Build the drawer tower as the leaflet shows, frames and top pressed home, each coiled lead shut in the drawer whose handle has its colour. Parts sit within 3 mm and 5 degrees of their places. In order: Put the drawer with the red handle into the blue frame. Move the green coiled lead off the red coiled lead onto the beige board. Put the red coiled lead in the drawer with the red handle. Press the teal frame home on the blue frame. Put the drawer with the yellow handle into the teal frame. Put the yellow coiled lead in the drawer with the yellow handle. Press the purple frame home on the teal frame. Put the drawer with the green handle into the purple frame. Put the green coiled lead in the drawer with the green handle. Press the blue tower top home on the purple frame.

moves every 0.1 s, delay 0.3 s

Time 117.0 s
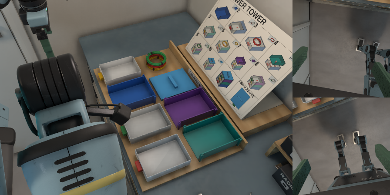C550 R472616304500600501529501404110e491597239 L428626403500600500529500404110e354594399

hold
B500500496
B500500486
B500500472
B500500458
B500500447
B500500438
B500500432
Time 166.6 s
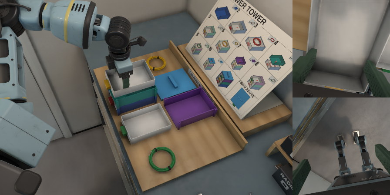C550 R477616255500600501475501403110e460597190 L480668404496600509538509408081e407597398

L501503498499501499500
L501504498497501498500
L500505500496500498500
L500506501495500498500
L499507501496500498500
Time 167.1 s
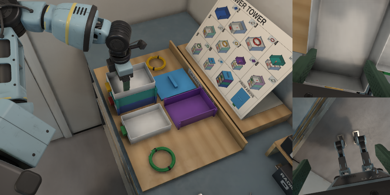C550 R477616255500600501475501403110e460597189 L480671404498600506537506407081e406599398

L500505501498500499500
L500501500499500500500
hold
hold
hold
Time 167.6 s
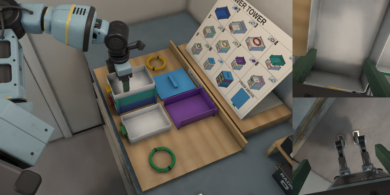C550 R477616255500600501475501403110e460597189 L480673404500600501537501407081e405601399

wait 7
L500506500
L501511501
L502512501
L502511501
L502509501
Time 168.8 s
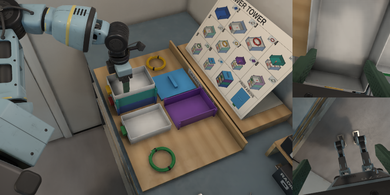C550 R477616255500600501475501403110e460597190 L480676404500600500537500407081e406601400

L502506501
L502503501
L501502501
hold
L500501500
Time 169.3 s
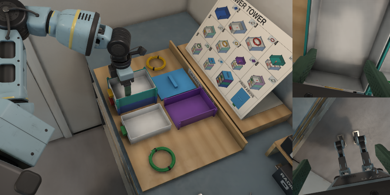C550 R477616255500600501475501403110e460597190 L481680405500600500537501407081e408603401

L500501500500500500490
L500501500500500500490
L500501500500500499490
L500500500500500499497
L500499500
hold
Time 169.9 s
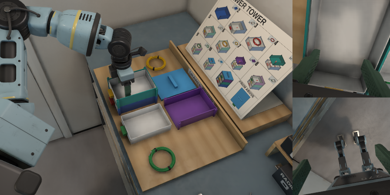C550 R477616255500600501475501403110e460597189 L482680405500600500537500407069e408603401

hold
L500489500
L500477500500499500500
L502472503500496500500
L505473509501492499500
L514480524502484498500
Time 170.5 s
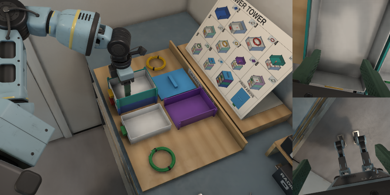C550 R477616255500600501475501403110e460597190 L482675405500600500538500407068e407601400

L523488538502476497540
L528498546502473497540
L530504550503473496537
L531509551504474497500
L530512550504474497500
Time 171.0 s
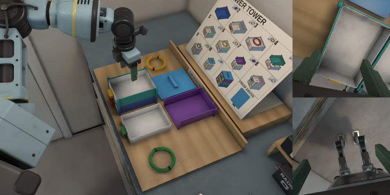C550 R477616255500600501475501403110e460597190 L491666420503600504567501425088e415601401

L529516549505474497500
L527519547505475498500
L521521538504479499500
L516521529504482499500
L511519520504487499500
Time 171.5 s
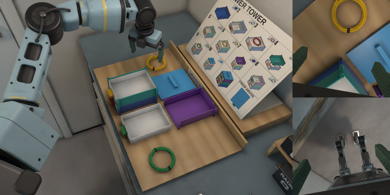C550 R477616255500600501475501403110e460597189 L508673446504599512594500466110e437613405

L506517512502492500500
L503511506
L502506502501499500500
hold
L500500500
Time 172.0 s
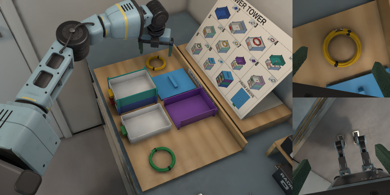C550 R477616255500600501475501403110e460597189 L513682456502599516599501487110e447626405

hold
hold
L501506500
L501516501500500499500
L501524501
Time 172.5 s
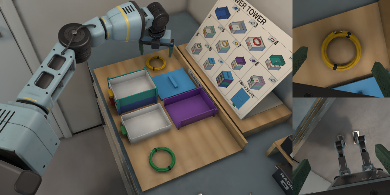C550 R477616255500600501475501403110e460597190 L513683456502598517599501487110e447626405

L501525500
L500521500
L500515500
L500508500
hold
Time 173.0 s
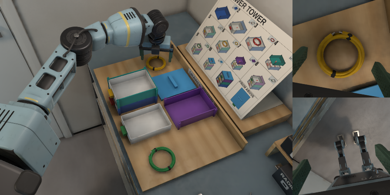C550 R477616255500600501475501403110e460597190 L513694456502598517599500487110e447631405

hold
L500500500500500500460
L500500500500500500460
L500500500500500500460
L500500500500500500460
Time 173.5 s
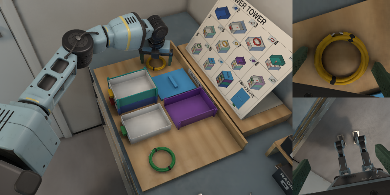C550 R477616255500600501475501403110e460597190 L513696456502598517599500487102e447632405

L500498500500500500490
L500492500500500500490
L500484500500500500490
L500477500
L500474500
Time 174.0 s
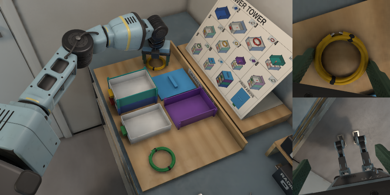C550 R477616255500600501475501403110e460597190 L513695456502598517599500487089e447631405

L500477499
L500483500
L500491500
hold
hold
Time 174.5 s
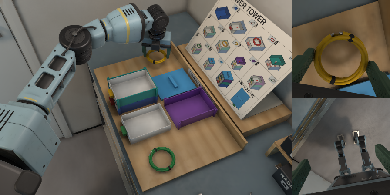C550 R477616255500600501475501403110e460597190 L513682456503598517599500487089e447627405

L500498499
L498487495
L495475490500499500500
L491472481500498500500
L487477473500497500500
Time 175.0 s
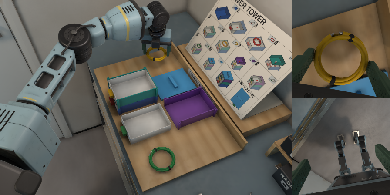C550 R477616255500600501475501403110e460597190 L513680455502598517599500487089e446625405

L484480468500496500500
L481482459499496501500e469466493
L476485449499496501500
L472491444499495500500
L471497442499495500500
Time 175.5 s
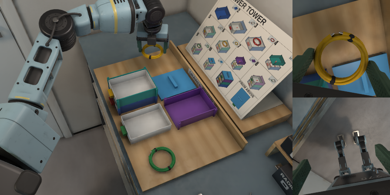C550 R477616255500600501475501403110e460597190 L507668442502598518600500493089e432608404

L475505447499495501500
L480512456499495501500
L487515470
L494515484499499500500
L498510494
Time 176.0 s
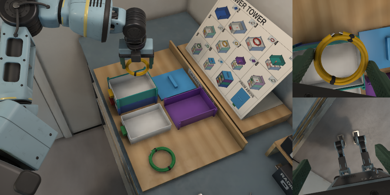C550 R477616255500600501475501403110e460597189 L490667412499598518600500503089e416596398

L500504498
hold
hold
L500504501
L500509501500499500500
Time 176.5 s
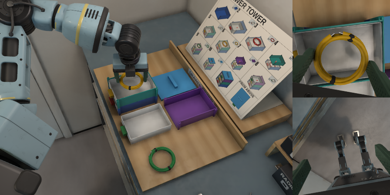C550 R477616255500600501475501403110e460597189 L489671407499598517600500504089e415596398

L500515501
L500519500
L500519500
L500515500
L500510500
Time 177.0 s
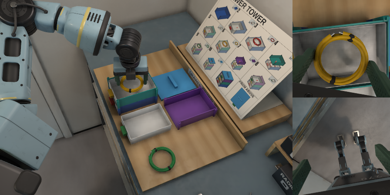C550 R477616255500600501475501403110e460597189 L489677408499599517600500505089e417597399

L499505500
hold
L500500500
hold
hold
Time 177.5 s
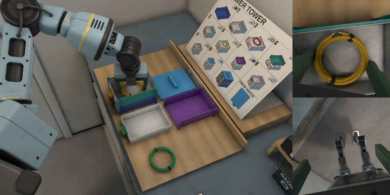C550 R477616255500600501475501403110e460597189 L489682408499598517600500505089e418598400

L500501499500501500500
L500503499
hold
L499501500499500500514
L499501500499500500512
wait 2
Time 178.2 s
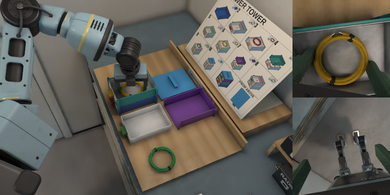C550 R477616255500600501475501403110e460597189 L488683407499599517600500504100e418599400

hold
hold
L500488501
L501475500500501501500
L505467498501505500500
L513467494501510500500
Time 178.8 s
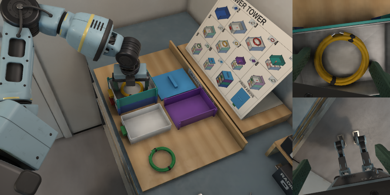C550 R477616255500600501475501403110e460597189 L488679408499599517600500504101e417598400

L529474487501519500500
L545485480502527500460
L555496477503530500460
L556504476502529499460
L551508477501526499460
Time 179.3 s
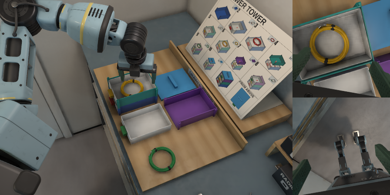C550 R477616255500600501475501403110e460597189 L504666401505598519595501470089e423598400

L544509480502522498460
L540510482502520498469
L537510484501519498500e530506493
L535511485501518498500e528492487
L535512484501519498500e528490485
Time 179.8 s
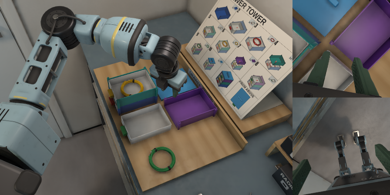C550 R477616255500600500475501403110e460597189 L527670389514597517575501434024e445612402

L536515483501521498500
L533516485501520498500
L522515489500515498500
L512511494500509498500
L505506498
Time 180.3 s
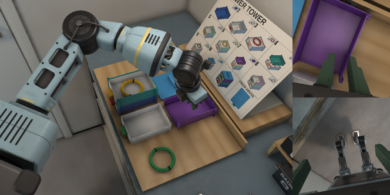C550 R477616255500600501475501403110e460597189 L547678380522597512543501410022e461609394

L501501499
hold
hold
L500511500
L500521500
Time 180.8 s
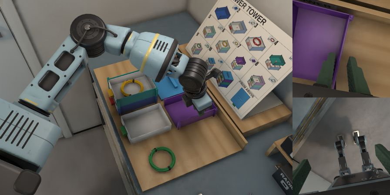C550 R477616255500600501475501403110e460597189 L549680379524596511539500408022e463610393

L500526500
L500525500499500500500
L500519500
L501512500
hold
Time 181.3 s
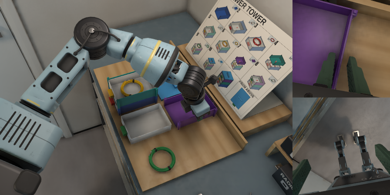C550 R477616255500600501475501403110e460597189 L549691379524597510539500408022e465613393

L500501500
L499500500500500500478
hold
L500500500
hold
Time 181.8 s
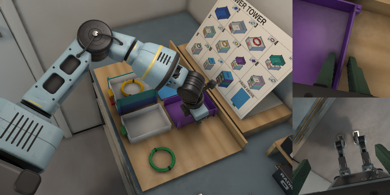C550 R477616255500600501475501403110e460597189 L549694379524597510539500408007e466614392

L500499500
L500493500
L500485500
L500476500
L500473500
L500476500
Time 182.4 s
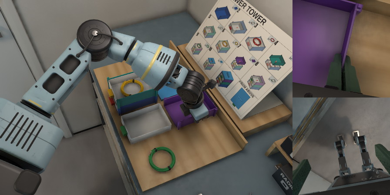C550 R477616255500600501475501403110e460597189 L549692379524597510539500408003e465613393

L500482500
L500490500
hold
hold
L500488500
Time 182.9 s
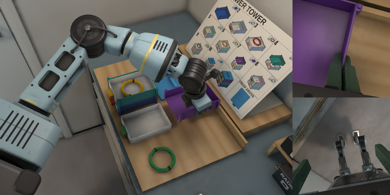C550 R477616255500600501475501403110e460597189 L549680379524597509539499408003e463610393

L498475500
L487467503
L476466507501501501500
L473476508
L475488507
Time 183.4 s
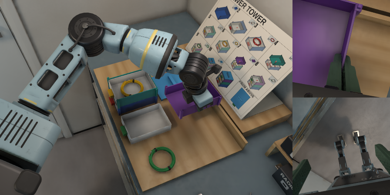C550 R477616255500600501475501403110e460597189 L548673379524597510539499408003e459609394

L477493506e481523515
L477493506e481528515
L477495506e483525512
L479496505e483512508
L481498504e481496504
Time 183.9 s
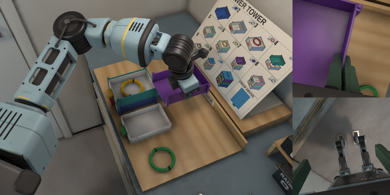C550 R477616255500600501475501403110e460597189 L534663383524597510538500407003e447618403

L481498504e478486502
L480498505e477484501
L481497506
L476498507
L460500511
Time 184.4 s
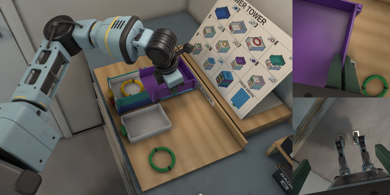C550 R477616255500600501475501403110e460597189 L523661386524597510538500408003e436617406

L449503514
L450506513
L459510510
L474514507
L487515504
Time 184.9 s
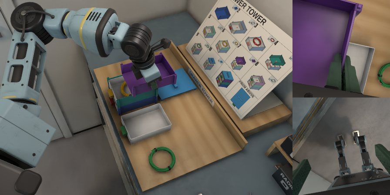C550 R477616255500600501475501403110e460597189 L503661392524597510538500408003e412606403

L496513501
L499508500
hold
L500500500
hold
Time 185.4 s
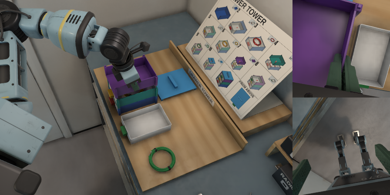C550 R477616255500600501475501403110e460597189 L493669395523597510538500408003e405605402

hold
L501502500
L501504500501501500500
L500504500
L500503499
L500504500
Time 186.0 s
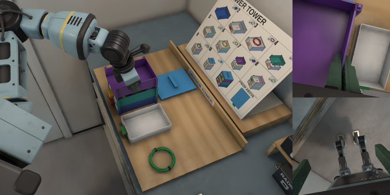C550 R477616255500600501475501403110e460597189 L493670395523597510537501407003e405605402

L500506500
L500507500
hold
hold
L500503500
L500499500
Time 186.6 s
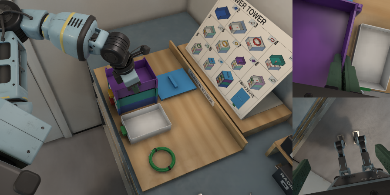C550 R477616255500600501475501403110e460597189 L493670395524597510537501407003e405605402

L500496500
L500495500
hold
hold
hold
L500501500
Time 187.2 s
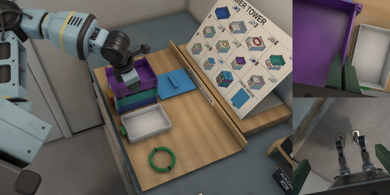C550 R477616255500600501475501403110e460597189 L493669395523597510537501407003e405605402

L500502500500499500500
L500503500
L500504500
L500505500
L500506499
L500506499500500500500
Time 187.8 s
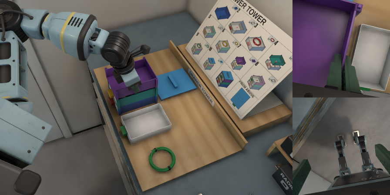C550 R477616255500600501475501403110e460597189 L493671395524597511538501408003e405605402

L500502500
hold
hold
L500503500
L500504500
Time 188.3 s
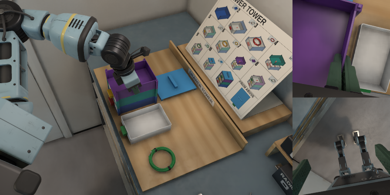C550 R477616255500600501475501403110e460597189 L494672395524597510538501407003e406605402

L500505500
hold
L500503500
L500500500
L500497500
L500495500
hold
L500496500
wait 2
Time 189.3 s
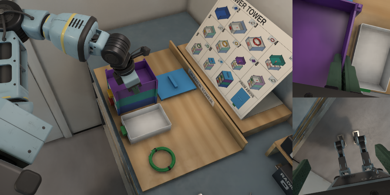C550 R477616255500600501475501403110e460597189 L494671395524597510538500408003e405605402

L499500500
L499501500
L500501500
L500500500501500500515
hold
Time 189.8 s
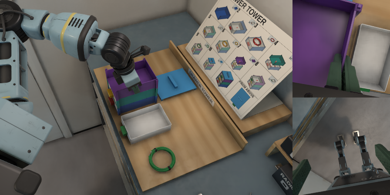C550 R477616255500600501475501403110e460597189 L493671395524597510538500408003e405605402

hold
hold
hold
hold
L500488500e498502500
L500475499499500501500
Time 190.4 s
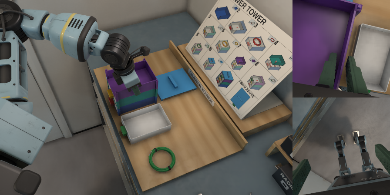C550 R477616255500600501475501403110e460597189 L493672395524597511538501408018e405605402

L499470493498500505500
L499472484496500509500
L499483468493500516500
L498498455491500521540
L498521456491500521540
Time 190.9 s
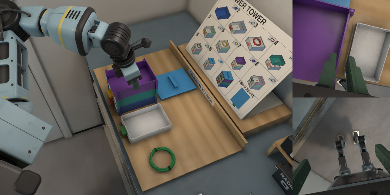C550 R477616255500600501475501403110e460597190 L493658390514599506538501408018e408604402

L498539464492499517540
L498546478494499512500
L498543488496500507500
L499533495
L500522498
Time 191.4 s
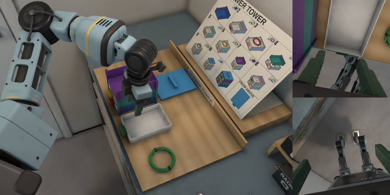C550 R477616255500600501475501403110e460597189 L492674371482598493539501408066e430610404

L500510499500500500500
L500503500
hold
hold
L500507500
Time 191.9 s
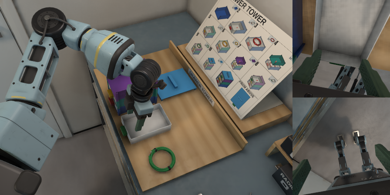C550 R477616255500600501475501403110e460597189 L491683370481598492538500408066e433613405

L500515500
L500517500
L500515500
L500512500
L500508500500500500540
L500503500500500500540
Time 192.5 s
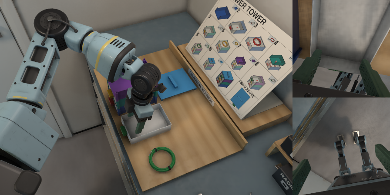C550 R477616255500600501475501403110e460597189 L491689370481598492538500408066e435615405

L500499500500500500539
hold
L500498500
L500492500
L500485500
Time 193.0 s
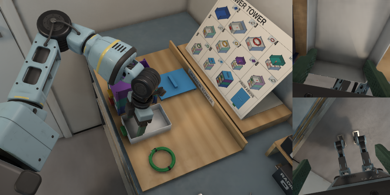C550 R477616255500600501475501403110e460597189 L491691370481598492538500408081e435615405

L500479500
L500475500
L500478501
L500483500
L501491500
